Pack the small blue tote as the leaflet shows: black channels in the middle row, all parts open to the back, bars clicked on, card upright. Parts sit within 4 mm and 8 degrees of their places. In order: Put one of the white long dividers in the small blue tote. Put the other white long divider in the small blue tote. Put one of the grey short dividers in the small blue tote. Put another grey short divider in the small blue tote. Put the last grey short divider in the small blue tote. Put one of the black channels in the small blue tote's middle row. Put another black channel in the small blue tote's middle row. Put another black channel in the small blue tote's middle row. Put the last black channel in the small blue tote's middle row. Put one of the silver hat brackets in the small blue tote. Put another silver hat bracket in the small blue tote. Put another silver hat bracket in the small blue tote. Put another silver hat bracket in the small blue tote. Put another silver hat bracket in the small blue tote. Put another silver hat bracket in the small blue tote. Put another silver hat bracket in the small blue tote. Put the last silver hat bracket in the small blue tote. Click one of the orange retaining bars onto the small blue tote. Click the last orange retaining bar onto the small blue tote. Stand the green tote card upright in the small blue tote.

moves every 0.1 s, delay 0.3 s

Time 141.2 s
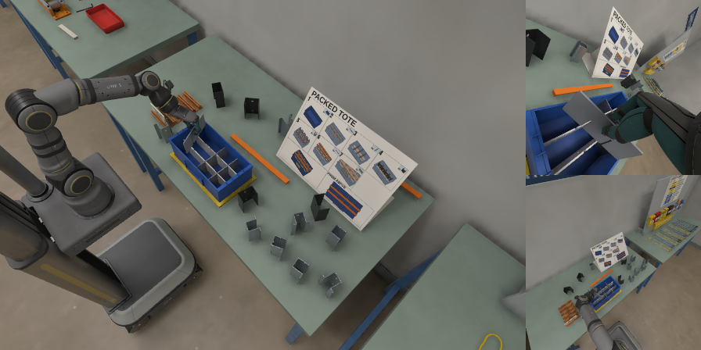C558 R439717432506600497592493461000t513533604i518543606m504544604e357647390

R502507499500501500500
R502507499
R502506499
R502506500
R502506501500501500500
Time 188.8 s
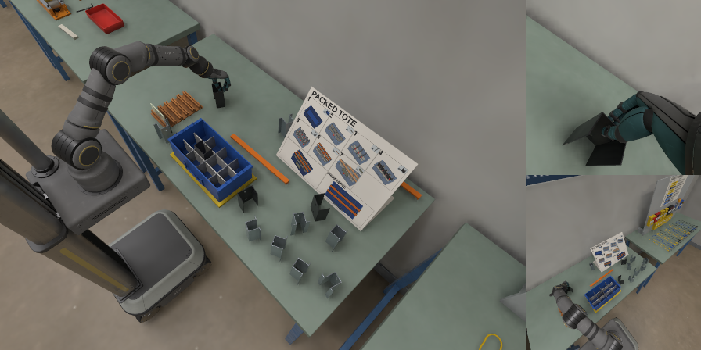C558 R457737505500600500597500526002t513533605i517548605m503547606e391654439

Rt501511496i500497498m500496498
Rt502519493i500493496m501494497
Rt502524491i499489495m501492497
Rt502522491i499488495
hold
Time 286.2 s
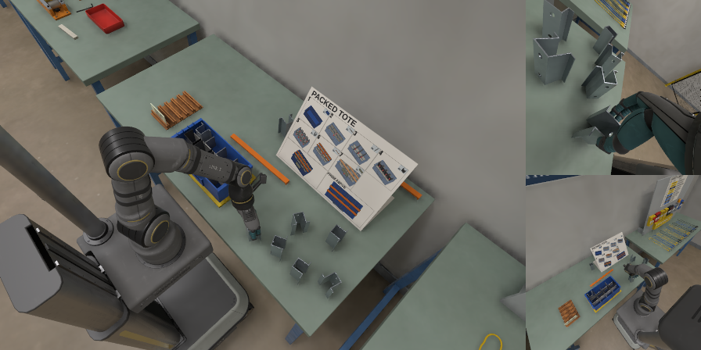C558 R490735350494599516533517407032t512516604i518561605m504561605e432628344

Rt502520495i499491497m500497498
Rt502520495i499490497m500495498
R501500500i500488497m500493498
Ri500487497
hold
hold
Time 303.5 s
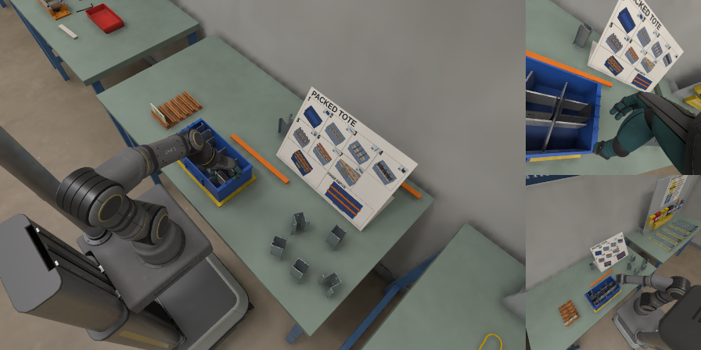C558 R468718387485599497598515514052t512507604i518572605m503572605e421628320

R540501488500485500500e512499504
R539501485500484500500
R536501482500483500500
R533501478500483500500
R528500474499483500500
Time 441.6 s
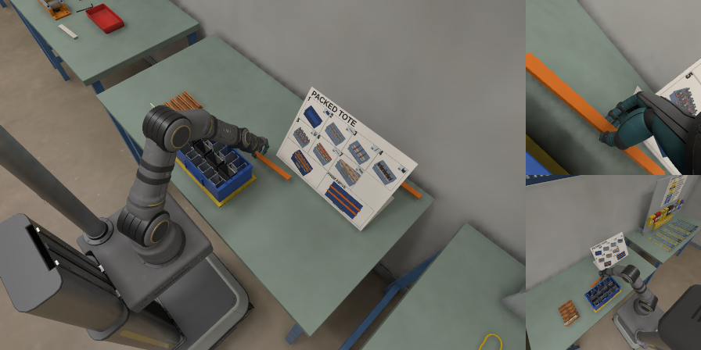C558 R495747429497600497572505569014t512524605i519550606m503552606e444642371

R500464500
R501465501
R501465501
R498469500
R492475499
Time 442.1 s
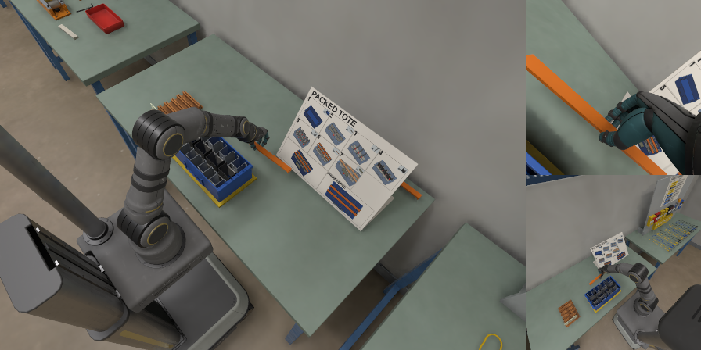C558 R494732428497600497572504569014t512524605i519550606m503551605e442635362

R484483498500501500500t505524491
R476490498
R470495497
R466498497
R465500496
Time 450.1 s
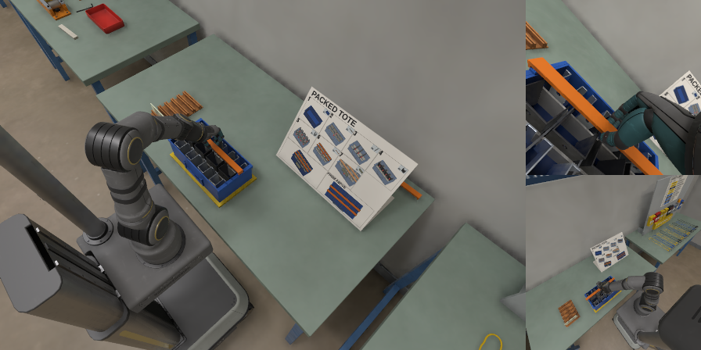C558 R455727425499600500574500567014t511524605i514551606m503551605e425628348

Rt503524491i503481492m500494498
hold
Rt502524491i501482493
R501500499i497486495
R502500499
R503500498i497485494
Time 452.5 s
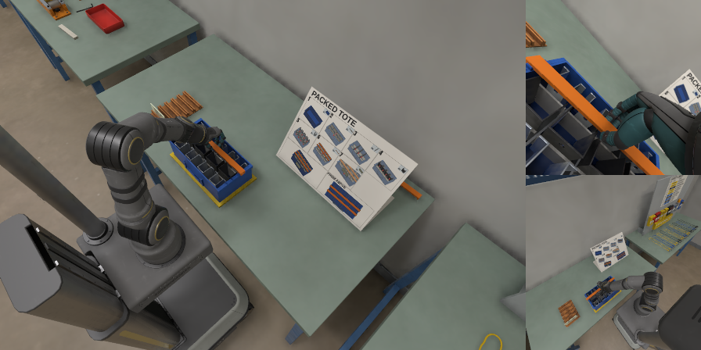C558 R456728424499600501574499568014t512524605i519551606m503552606e425628348

hold
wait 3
R501500500
R502500500501500499500
R502500499501501499500
R501500499
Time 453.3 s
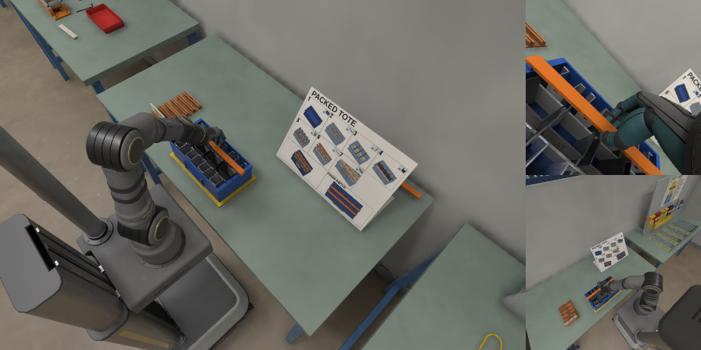C558 R456728424499600501574500567014t512524605i519550606m503551605e426628348

R501501500t503524491m501493497
hold
hold
R501501500
R501502500
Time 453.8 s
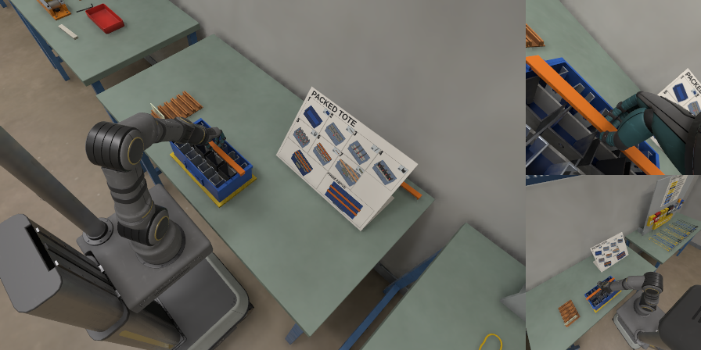C558 R456728424500600502575499567014t512524605i519550606m503551605e425628348

hold
R501502500
R500502500
hold
R501500500
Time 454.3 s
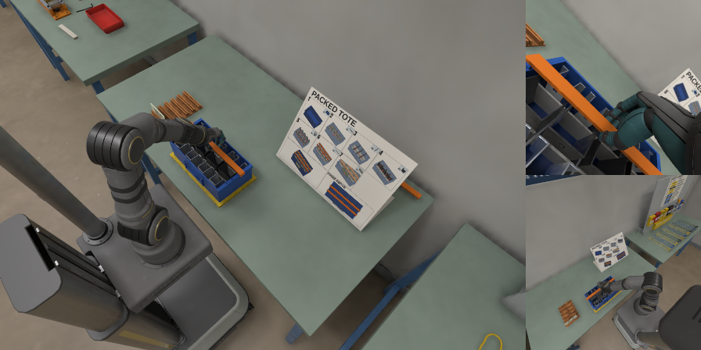C558 R456729424500600502575499567014t513524605i519550606m504551605e426628349

hold
hold
hold
hold
hold
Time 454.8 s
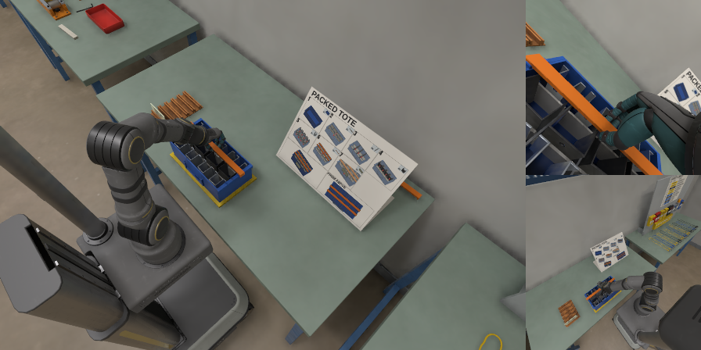C558 R456729424500600502575499567014t513524605i519550606m504551605e426628349

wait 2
R501500500
hold
R501501500
R500502500t503524491i497483493
hold
R501503500
hold
R501504499
hold
R501504499
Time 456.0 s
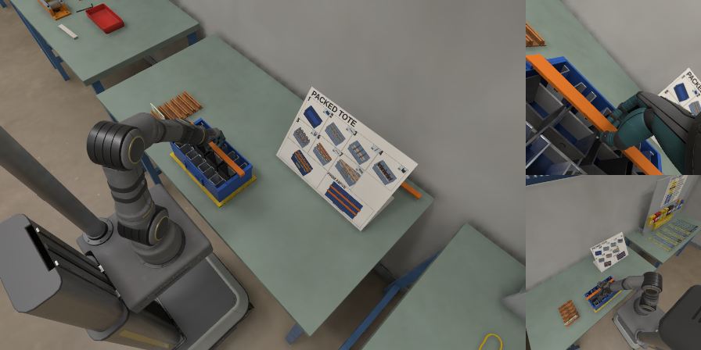C558 R456729424500600502574498567014t512524605i516550606m504551605e426628349

R501505500
hold
R502505499
R501500500500500500500
hold
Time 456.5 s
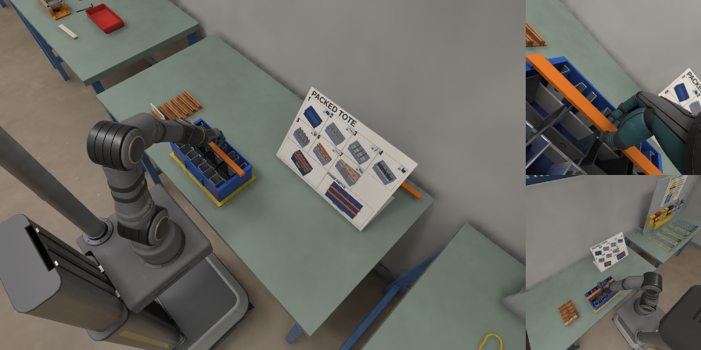C558 R456729424500600503574498567014t512524605i516550606m504551605e426628349

hold
hold
R502501500
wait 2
R502500499
hold
R502499499
hold
R502499499
hold
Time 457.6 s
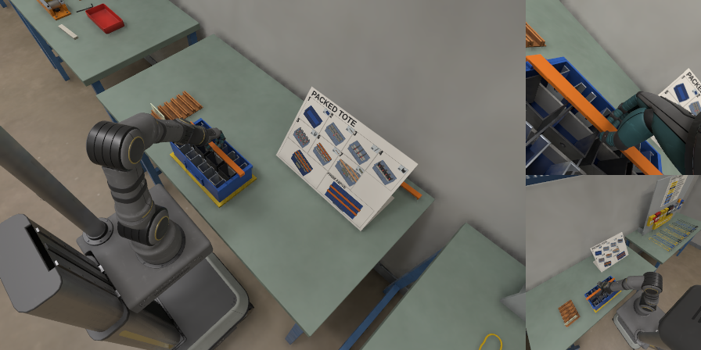C558 R456729424500600503574498567014t512524605i516550606m504551605e426628349

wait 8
R502498500
hold
R501498500
hold
hold
hold
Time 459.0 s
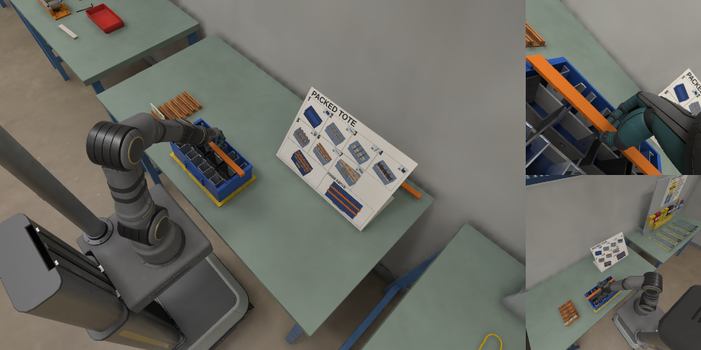C558 R456729424500600502574498567014t512524605i516550606m504551605e426628349

Rt502524492
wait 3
Rt501513496i501491497m500497498
R501500499t500500499i500499500m500499500
Rt500499500i500501500m500501500
Rt500499500i499502500m500502500
Rt500499500i499502500m500503500
Rt500498500i499503500m500503500
Rt500493500i500509499m500508500
Rt501494500i501510499m500508500
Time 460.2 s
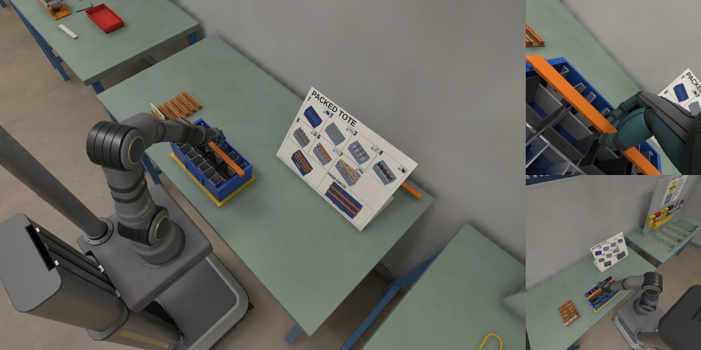C558 R456729424500600503574498567019t512521605i516552606m504553605e425628349

Rt501496500i502508500
Rt501499500i502503500
R501499500
R501497500
R502493499t500501500
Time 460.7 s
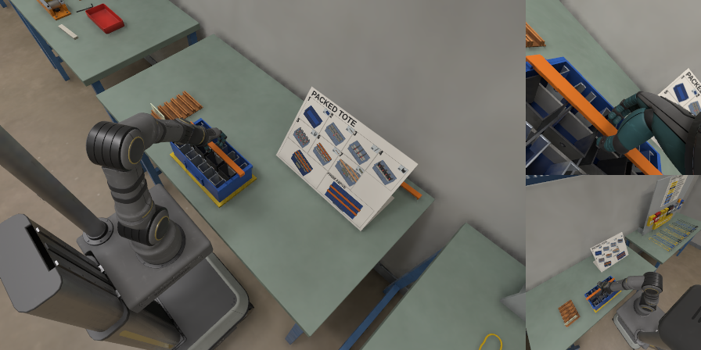C558 R456729424500600503574498567034t512515605i517563606m504562605e425628349

R501487499
R501482499
R501477499
R504475498
R511474494
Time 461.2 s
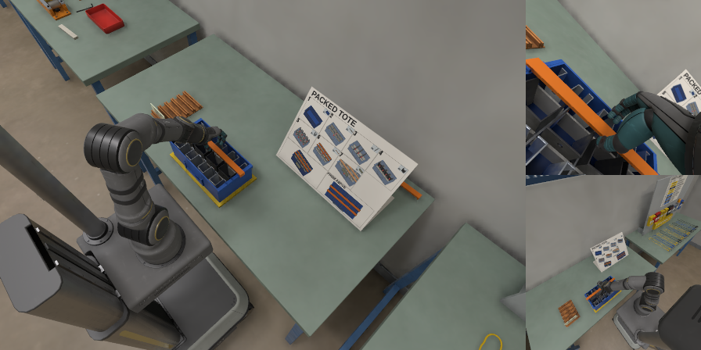C558 R456726424500600503574498567034t513516605i518562606m504562606e425627347

R519476490500500501500
R529482482501500501500
R537489477502500501500
R543494474502500501500
R547496474502500501500
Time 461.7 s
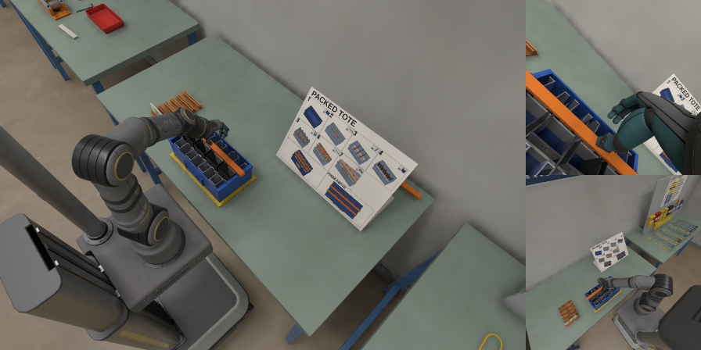C558 R460715422500600503574498567034t513516605i518562606m504562606e422626339

R550497474502500501500
R551497474502500501500
R549496472502500501500
R547496471502500501500
R546497470502500501500
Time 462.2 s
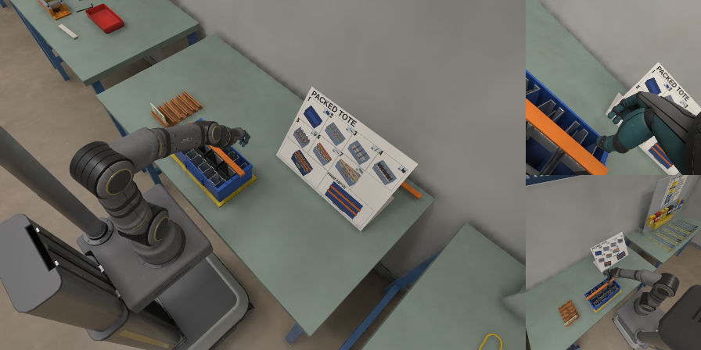C558 R479713411498600506574498567034t513516605i518562606m504562606e423626334

R545500470502500501500
R543502468
R541502466502500500500
R540503463503499500500e503505548
R540504462e510509553
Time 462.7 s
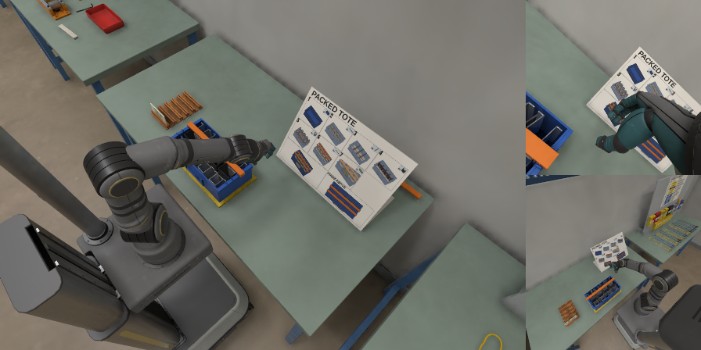C558 R499712398495599510575497567034t513516605i518562606m504562606e428627334

R539505461503500499500e520513548
R538506460503500500500
R537506460503500501500
R537507460503500501500
R536508460
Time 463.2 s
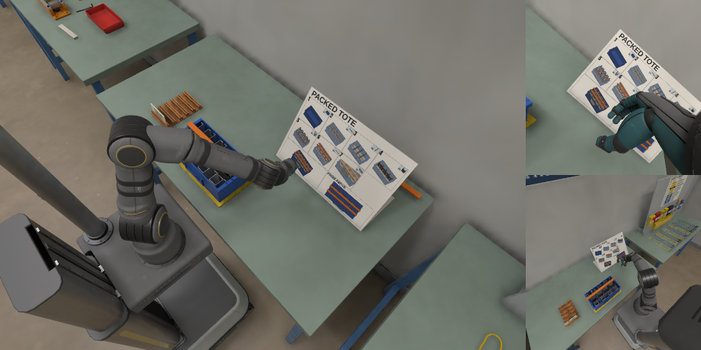C558 R516714381495599513574495567034t513516605i518562606m504562606e432629352

R535508459503500500500
R532507462
R530505465503500500500e536522497
R525503471
R522503474502500501500
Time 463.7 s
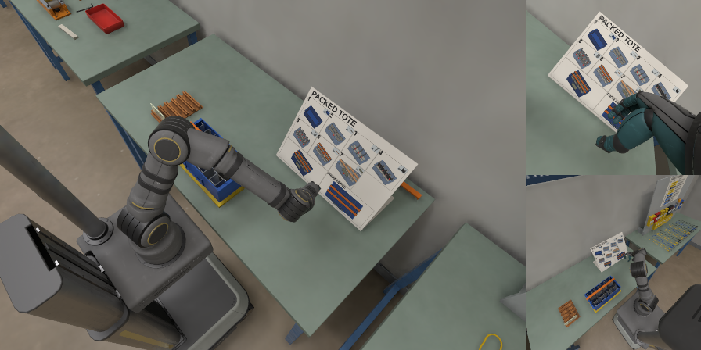C558 R531717363493598517574493567034t513516605i518562606m504562606e450638360

R517502480
R514502484
R510502490
R507501493
R504501496
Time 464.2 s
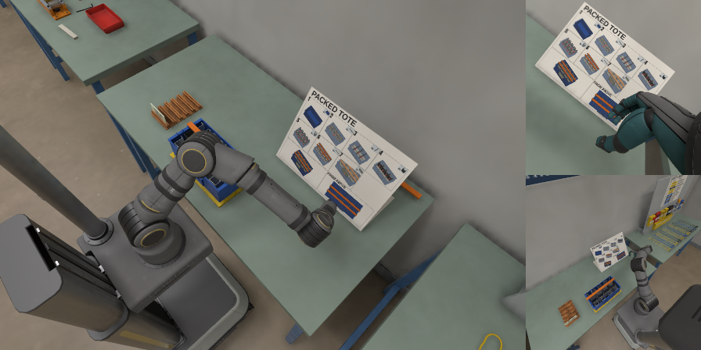C558 R541718352492598520574492567034t513516605i518562606m504562606e463646357

hold
hold
hold
B500496500
B500486501
B499471501
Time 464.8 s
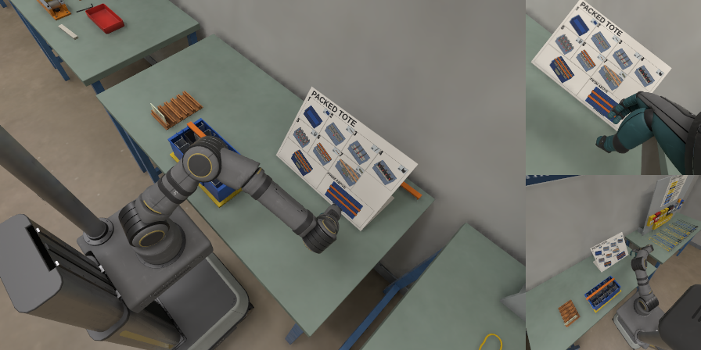C558 R544719349492598520574492567034t513516605i518562606m504562606e467648355

B499456502
R503500498501500500500 B499445502
R502500499 B499440503
B499440502
B499445502
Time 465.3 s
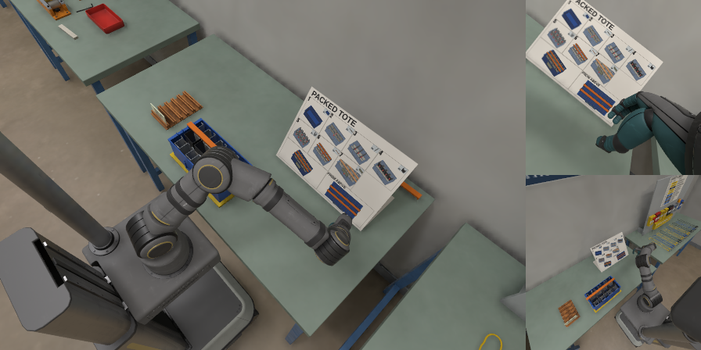C558 R552719339492598520574492567034t513516605i518562606m504562606e473648347

B499455502
B499468502
B499484501
hold
hold
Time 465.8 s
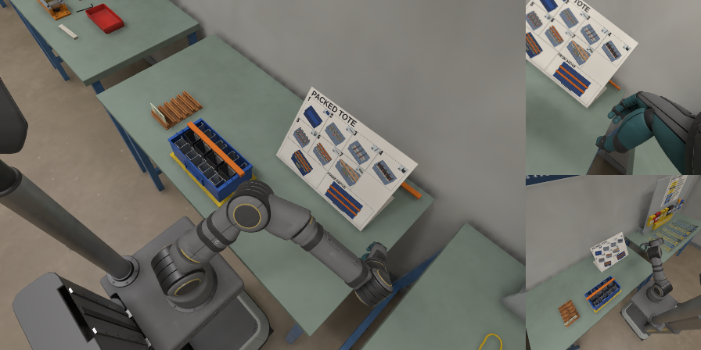C558 R571719319492597521573491568034t513516605i518562606m504562606e492648326

hold
hold
hold
hold
hold
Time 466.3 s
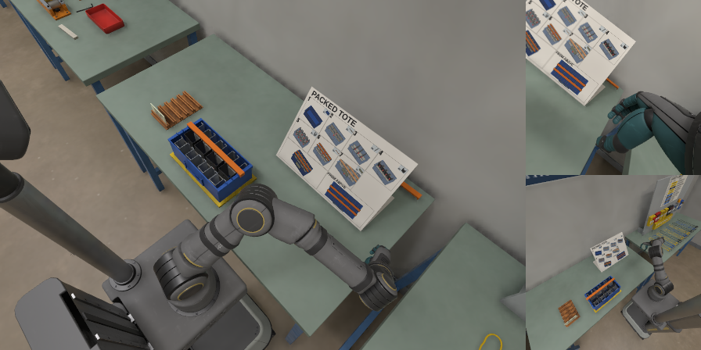C558 R571719318492598521573491568034t513516605i518562606m504562606e494648323

R500502500
R500505500e500505500
R500506500e500507500
hold
hold
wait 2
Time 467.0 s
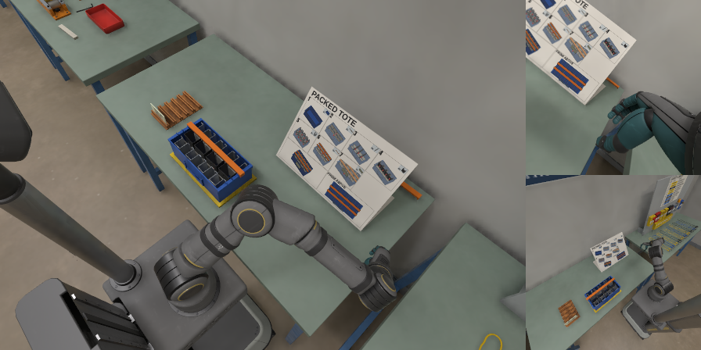C558 R571720318492598521573491568034t513516605i518562606m504562606e494650323

hold
B503500500
B508500500
B509500500
hold
B502500500
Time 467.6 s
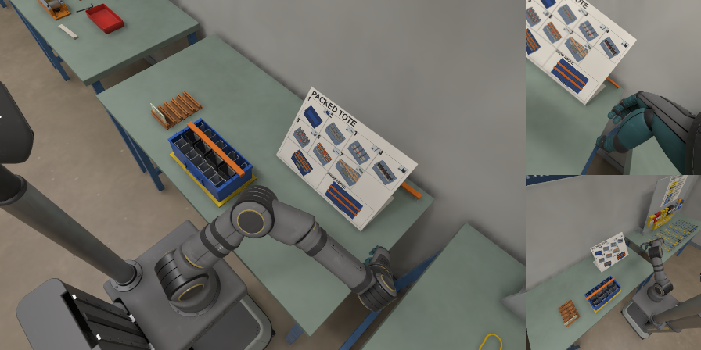C558 R572720318492598521573491568034t513516605i518562606m504562606e494650323

B502500500
B503500500
B504500500
B505500500
B506500500
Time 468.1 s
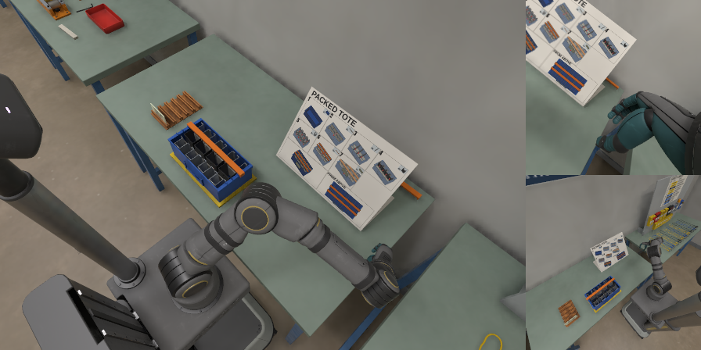C558 R574720320492598521573491568034t513516605i518562606m504562606e496650325

B507500500
B508500500
B508500501
B509500501
B510500500
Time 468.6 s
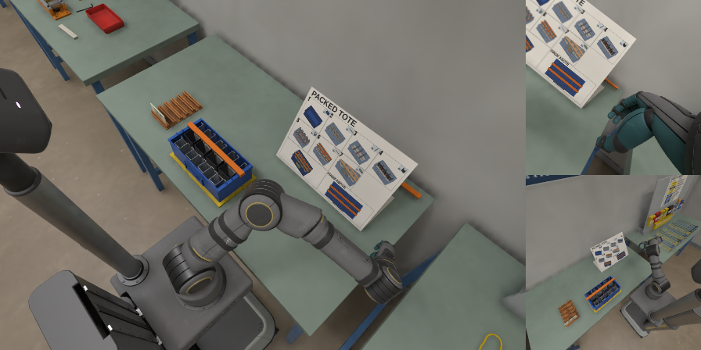C558 R576720322492598521573491568034t513516605i518562606m504562606e498650327

B511500500
B511500500
B511500500
B511500500
B511500500
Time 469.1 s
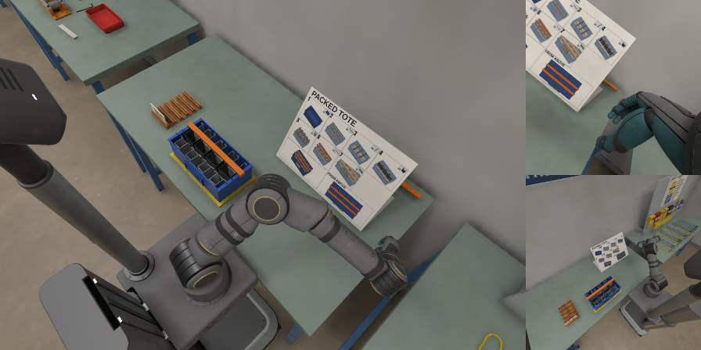C558 R580720326492598521573491568034t513516605i518562606m504562606e502650330

B511500500
B511500500
B511500501
B511500501
B510500500
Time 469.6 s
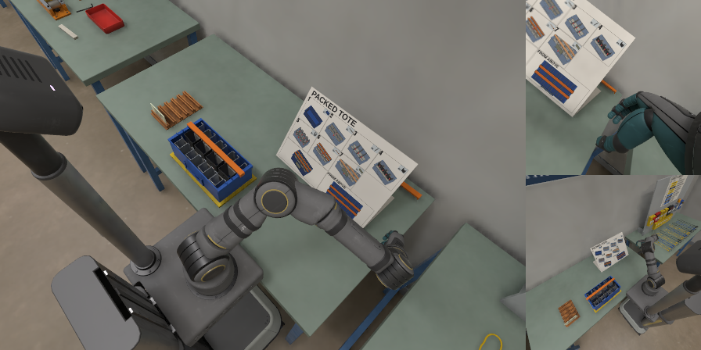C558 R584720330492598521573491568034t513516605i518562606m504562606e506650334

B510500500
R500500500 B509500500
B508500500
B507500500
B507500500
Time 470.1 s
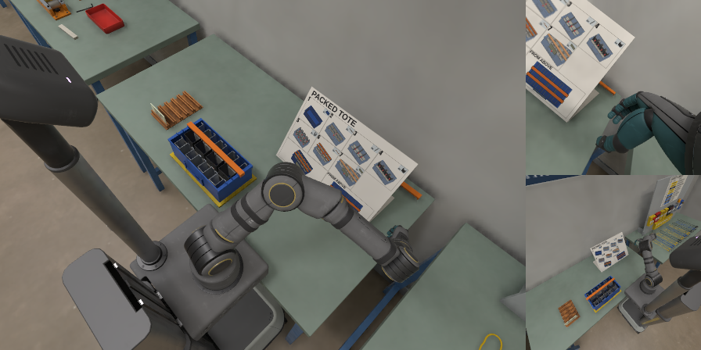C558 R588720334492598521573491568034t513516605i518562606m504562606e510650338

B506500500
B505500500
B504500500
hold
hold
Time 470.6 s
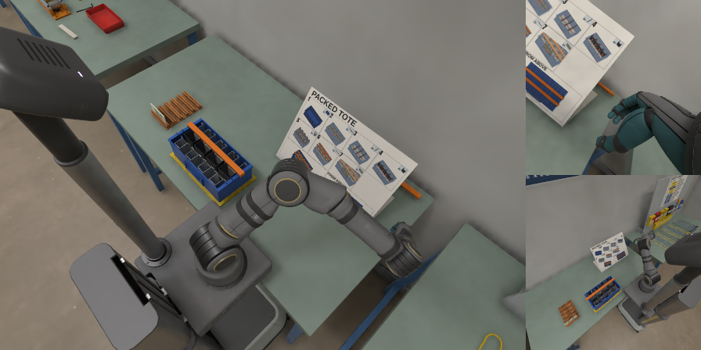C558 R590721336492598521573491568034t513516605i518562606m504562606e513650340

hold
B501500500
hold
hold
B501500500
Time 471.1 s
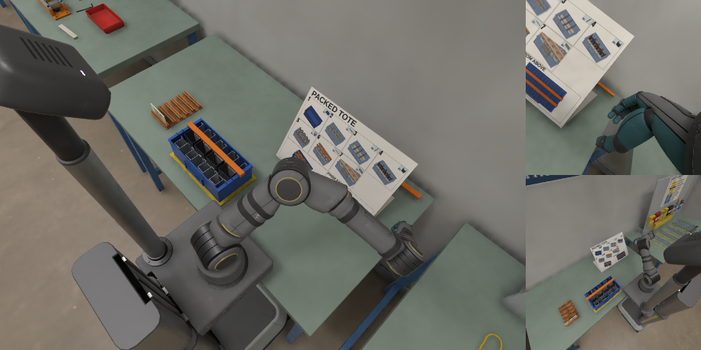C558 R591720336492598521573491568034t513516605i518562606m504562606e513650341

B502500500
B503500500
B503500500
B503500500
B503500500
